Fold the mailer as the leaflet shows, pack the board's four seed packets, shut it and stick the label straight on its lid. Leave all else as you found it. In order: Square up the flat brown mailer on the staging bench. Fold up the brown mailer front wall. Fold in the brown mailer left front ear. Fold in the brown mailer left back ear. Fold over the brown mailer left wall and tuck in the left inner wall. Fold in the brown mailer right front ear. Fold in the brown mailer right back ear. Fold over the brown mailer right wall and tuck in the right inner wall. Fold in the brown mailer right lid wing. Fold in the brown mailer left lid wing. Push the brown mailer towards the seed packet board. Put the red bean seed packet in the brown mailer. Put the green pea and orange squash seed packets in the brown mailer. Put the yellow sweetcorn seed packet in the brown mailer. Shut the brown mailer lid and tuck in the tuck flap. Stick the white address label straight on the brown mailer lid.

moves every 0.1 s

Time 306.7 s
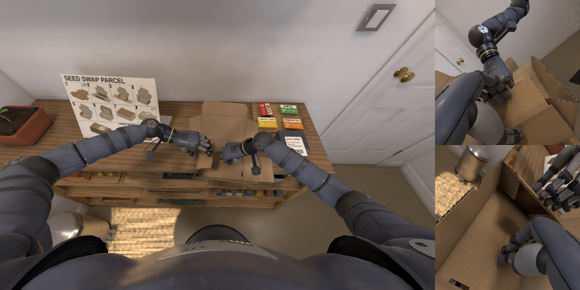C556 R519658331500599512401499513000t514553621i520541621m507553624r487551622l472553610e600613272 L488641331542590495410543511053t515486625i521417625m504420625r488419622l472417609e393587286 E500556

Li500501499
hold
hold
L499502500499499500500t500507500i500495501m500491501r500494500l501496501
L497503499499496500500m500489501
L496503499500493499500m500489501
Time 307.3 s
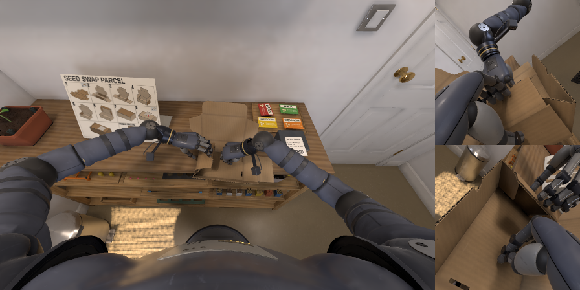C556 R519658331500599512401499513000t514553621i520541621m507553624r487551622l472553610e600613272 L487641331543590497410543507064t515492625i521414626m504413625r488414622l473413610e392587285 E500556

L496503499500492499500m500493500l500498499
L496504499500492499500t501507500i500493500m500489500r500493500l499493497
L495504499500492499500i500493500m500493500
L495504499500492498500t500505500i500494500m500499500
L496504499500493498500m500504500l499495498
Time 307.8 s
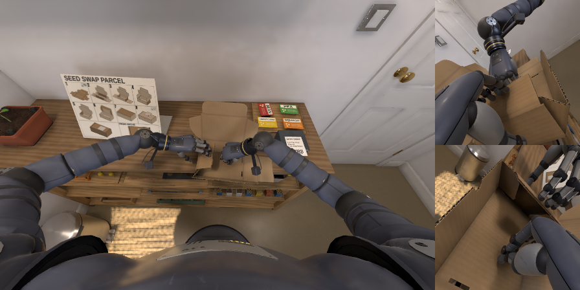C556 R519658331500599512401499513000t514553621i520541621m507553624r487551622l472553610e600613272 L485643330546589503412546494080t515499625i521405626m504403625r488407622l473410609e388587279 E500556

L496504499500493499500t500506500i500493499m500499500r500494500l500493497
L496504498500491499500i500493499
L496504497500491498500i500495499r500496500l499493497
L496504496501491498500t500504499i500498500m500497500r500495500l499493497
L496504496501491499500t500505499i500499500m500496500r500495500l499493497
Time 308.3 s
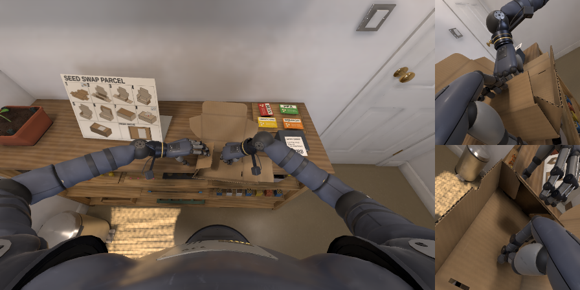C556 R519658331500599512401499513000t514553621i520541621m507553624r487551622l472553610e600613272 L483644328548587512415549480094t515506624i521397625m504398625r488399622l473402606e384588272 E500556

L497504496500491499500m500496500l499494497
L497504497500491498500t500502500
L497504496501490498500t500503499i500498500m500496500r500496500l500496498
L496504496501489499500
L497503496500489499500
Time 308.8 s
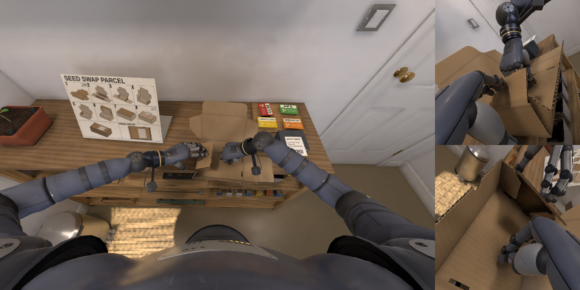C556 R519658331500599512401499513000t514553621i520541621m507553624r487551622l472553610e600613272 L481645326548585522422553466096t515511623i521392623m504392625r487393622l472396603e381589265 E500556

L499503495500488500500m500501500
L501502495500486502500
L502500495501484503500i500503501m500502500
L501500495501484503500i500504501
L501501494500484503500e502493511
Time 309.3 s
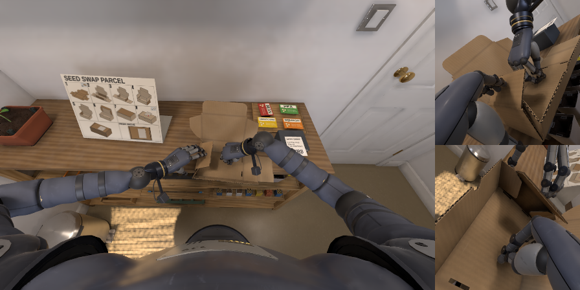C556 R519658331500599512401499513000t514553621i520541621m507553624r487551622l472553610e600613272 L481645323537586535433551446096t515512623i521393624m504394625r487393622l472396602e378583266 E500556

L502501495499484502500
L503500495498485503500
L503500495498485503500i499503501
L504500496498485503500i499505501
L504500496497484503500i500507502e512514509
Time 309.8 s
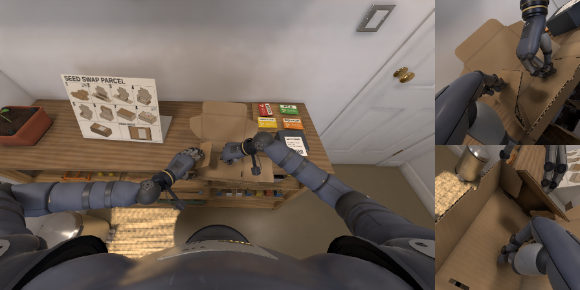C556 R519658331500599512401499513000t514553621i520541621m507553624r487551622l472553610e600613272 L482645320523588541450547427096t515512623i520395624m504394625r488393622l472396602e382587270 E500556

L504499496497484503500i500507502
L505499496497485503500i501507502
L505500497497485502500i501508502
L506500498496485502500i501509502
L506500498496485502500
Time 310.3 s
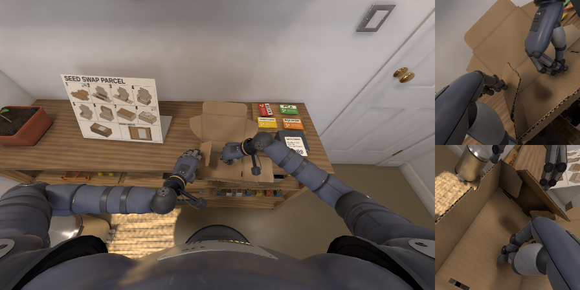C556 R519658331500599512401499513000t514553621i520541621m507553624r487551622l472553610e600613272 L483644318507591540472541413096t515512623i520401625m504394625r488393622l472396602e391597274 E500556

L507500499496486502500i501508502e524520510
L505500499497489501500
Li501507502
hold
hold
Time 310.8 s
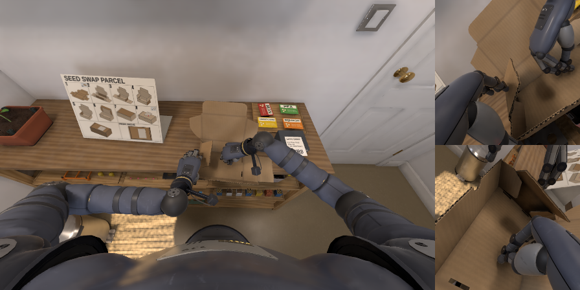C556 R519658331500599512401499513000t514553621i520541621m507553624r487551622l472553610e600613272 L484644317501592538483538409096t515512623i521404627m504394625r488393622l472396602e398603276 E500556

Li500505501
L501502502499500500500i500504500
Li500503500
hold
Li501504501
Li501505501
hold
Li501504501
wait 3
Li500503500
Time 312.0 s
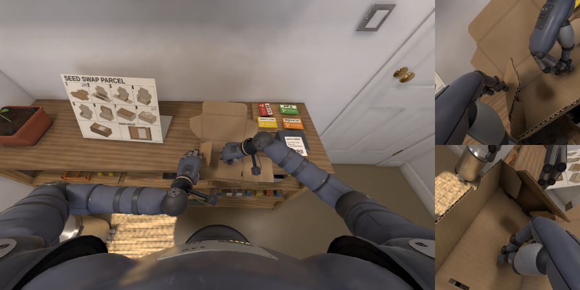C556 R519658331500599512401499513000t514553621i520541621m507553624r487551622l472553610e600613272 L484644317501593538483538409096t515512623i521403626m504394625r488393622l472396602e398603276 E500556

hold
Li500503501
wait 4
Li501502500
hold
Li501501500
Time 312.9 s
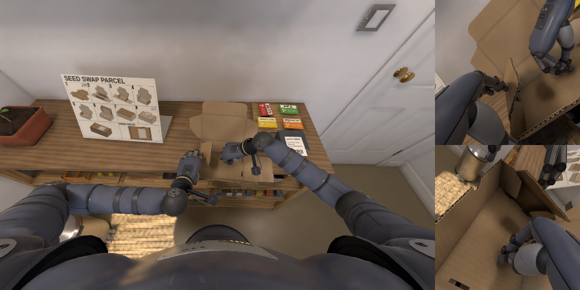C556 R519658331500599512401499513000t514553621i520541621m507553624r487551622l472553610e600613272 L484644317501593538483537409096t515512623i521403626m504394625r488393622l472396602e398603276 E500556

hold
L501501502
hold
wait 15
Li502501500
hold
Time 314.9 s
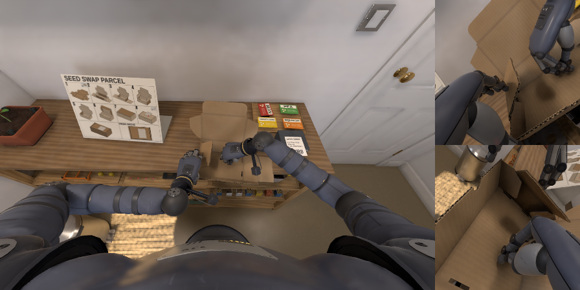C556 R519658331500599512401499513000t514553621i520541621m507553624r487551622l472553610e600613272 L485644317501593538483538409096t515512623i521403626m504394625r488393622l472396602e398603276 E500556

hold
hold
hold
hold
Li500502501
hold
Li500503501
hold
Li501502500
Li501501500
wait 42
Li500501500
hold
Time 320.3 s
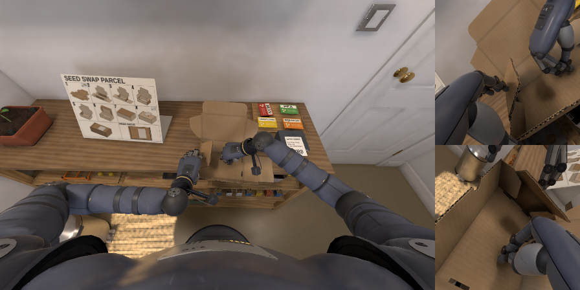C556 R519658331500599512401499513000t514553621i520541621m507553624r487551622l472553610e600613272 L485644317501593538483538409096t515512623i521403626m504394625r488393622l472396602e398603276 E500556

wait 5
Li501502501
hold
Li501503501
hold
Li501502500
Li502501500
Lt500496501i501505501m500505500r500505500l500503502
L499501499502498501500
